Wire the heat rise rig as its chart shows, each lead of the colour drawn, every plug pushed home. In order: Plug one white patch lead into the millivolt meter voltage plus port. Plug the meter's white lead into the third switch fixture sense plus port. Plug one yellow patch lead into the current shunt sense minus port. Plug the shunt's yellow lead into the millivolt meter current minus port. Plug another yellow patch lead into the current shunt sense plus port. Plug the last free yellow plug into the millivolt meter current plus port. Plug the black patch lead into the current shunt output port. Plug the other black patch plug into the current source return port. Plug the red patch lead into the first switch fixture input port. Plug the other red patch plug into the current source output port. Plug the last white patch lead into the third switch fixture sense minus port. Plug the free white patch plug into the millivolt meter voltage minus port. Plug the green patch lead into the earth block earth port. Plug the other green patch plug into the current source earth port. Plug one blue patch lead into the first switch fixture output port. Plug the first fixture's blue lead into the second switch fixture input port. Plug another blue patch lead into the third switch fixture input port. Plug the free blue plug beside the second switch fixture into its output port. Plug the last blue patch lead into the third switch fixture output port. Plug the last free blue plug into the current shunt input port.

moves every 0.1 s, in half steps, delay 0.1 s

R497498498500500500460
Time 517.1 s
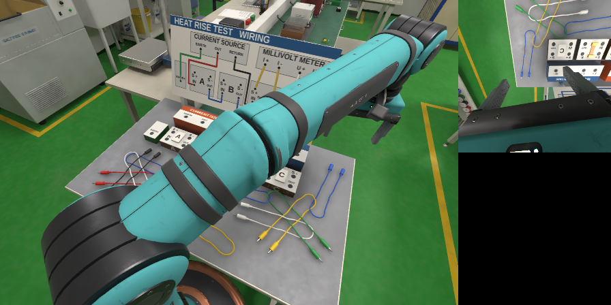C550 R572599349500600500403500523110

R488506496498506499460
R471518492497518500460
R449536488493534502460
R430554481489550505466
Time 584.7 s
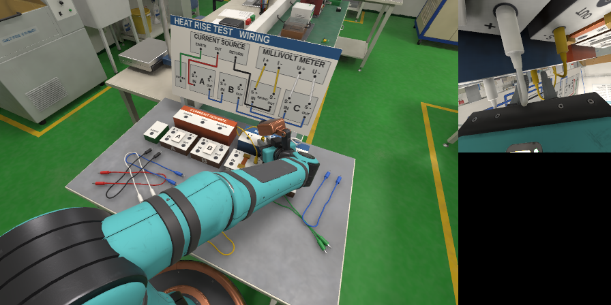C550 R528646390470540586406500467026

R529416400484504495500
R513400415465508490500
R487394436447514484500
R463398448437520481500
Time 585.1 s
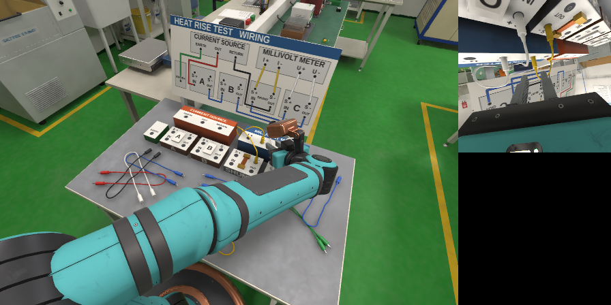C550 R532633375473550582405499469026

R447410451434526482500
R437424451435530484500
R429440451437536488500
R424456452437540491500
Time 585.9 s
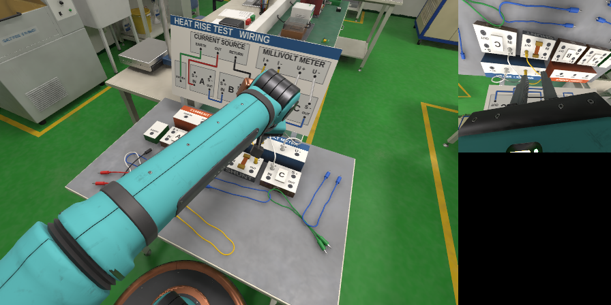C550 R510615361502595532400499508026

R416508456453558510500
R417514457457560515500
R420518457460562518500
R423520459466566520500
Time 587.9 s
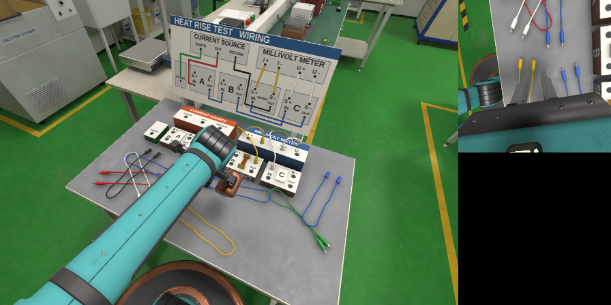C550 R462646337463591517543500590026

R483568493503536502500
R491558496502520501500
R497542498
R498526499
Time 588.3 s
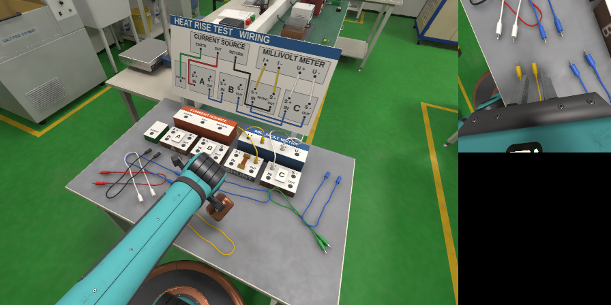C550 R459657336466591526560500580026

hold
hold
hold
hold
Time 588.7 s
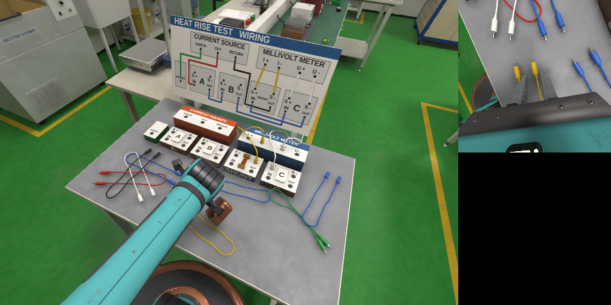C550 R459659336467591526561500579026

R492520504
R485538511
R481548516
R482542514
R487530511
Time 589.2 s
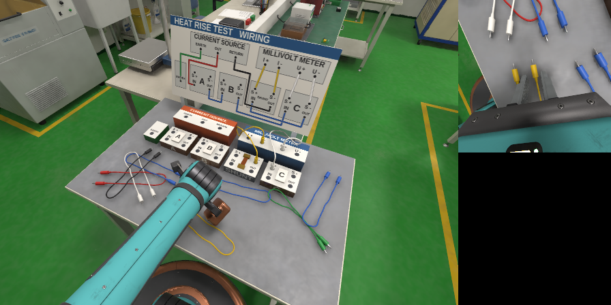C550 R457665337467591526561500580026

R491518506
hold
hold
R498500499
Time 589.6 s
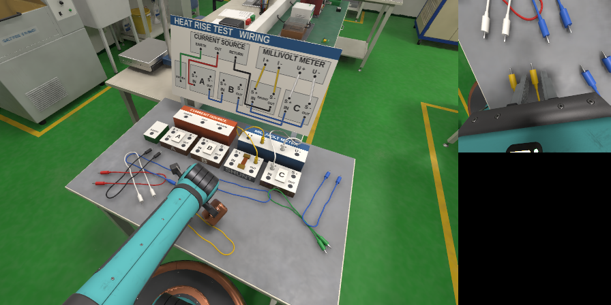C550 R455668339467591526561500580026

hold
hold
R500498500500500500474
hold
hold
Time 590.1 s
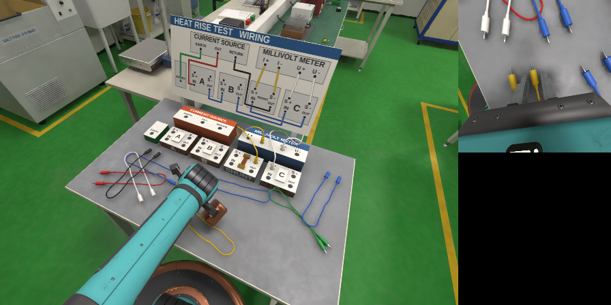C550 R455668339467591526561500580012

hold
R501486498
R503464500498498499500
R508438506494494491500
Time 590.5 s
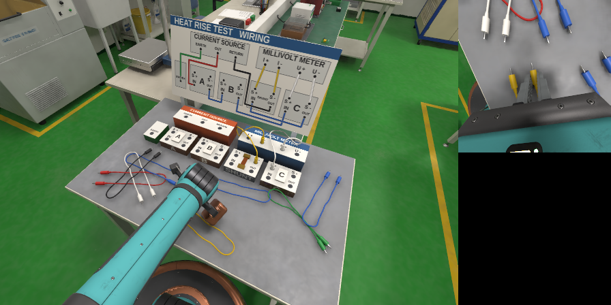C550 R455667339467591525561500580012

R519416519485484479500
R529410528480476470500
R536418536478474466500
R531440532481478471500
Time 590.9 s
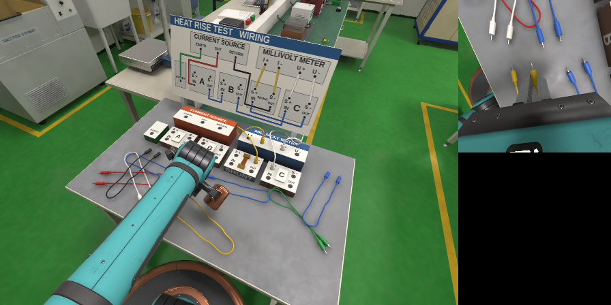C550 R459653342477596514552500586012

R519466521
hold
R503494502500498497500
R501496498501500498500
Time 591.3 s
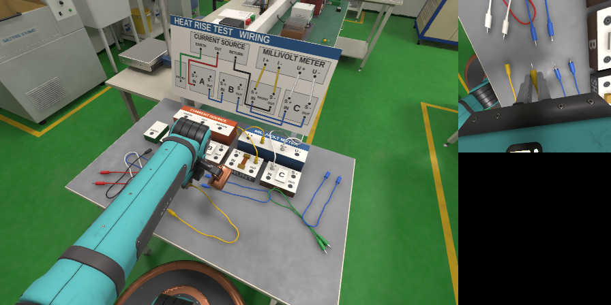C550 R462649345484598508547500588012

hold
hold
R515482511493490485500
R530466527487480473500
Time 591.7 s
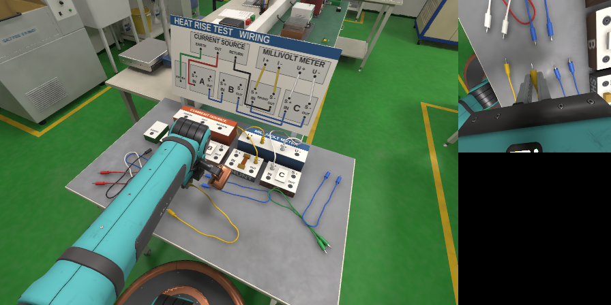C550 R462649345486599508546500589012

R544452545482472457500
R551448552479468450500
R555446557481464444500
R558448557484464444500
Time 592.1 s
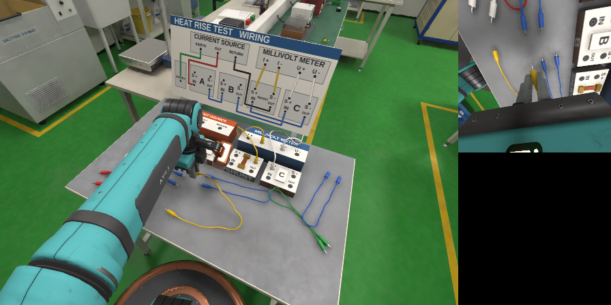C550 R470641353511599497530500595012

R559454558488462442500
R561460559491462441500
R564464562495462439500
R566468566498462439500
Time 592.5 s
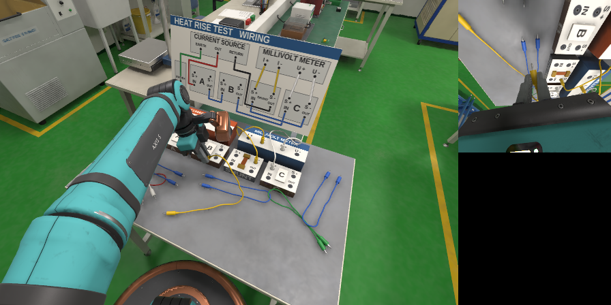C550 R480635363542591496510500600012

R569474568500462438500
R571484569503462438500
R574504571508464439500
R574524569509462440500
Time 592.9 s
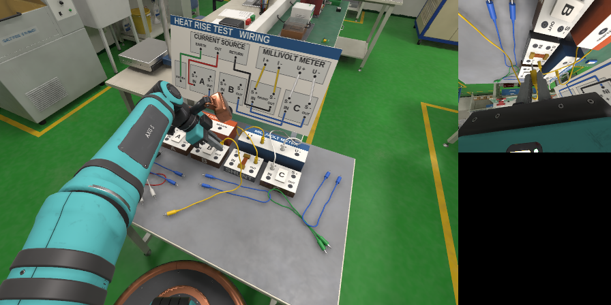C550 R490632372567574506491500600012

R567554561512462442500
R556578549513464445500
R539588531512472459500
R525586520508482476500
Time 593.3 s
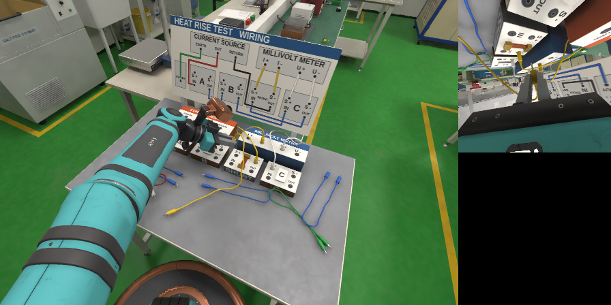C550 R501642383585546526471500596012

R513566509
R506544505
R503522500
R501510498
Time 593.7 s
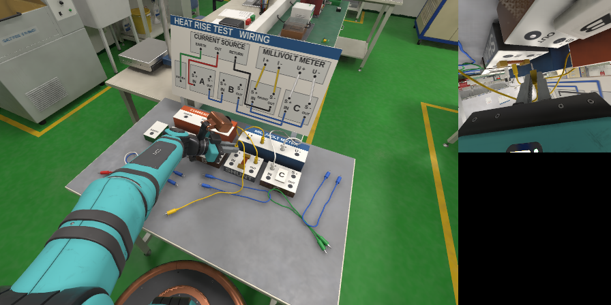C550 R503651385586542530467500594012

hold
hold
hold
R502506501
R502512501
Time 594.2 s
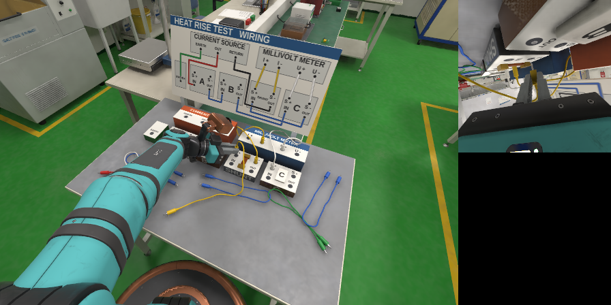C550 R503651385585542530467500594012

R502516501
R500514500
R500510500
R502506501
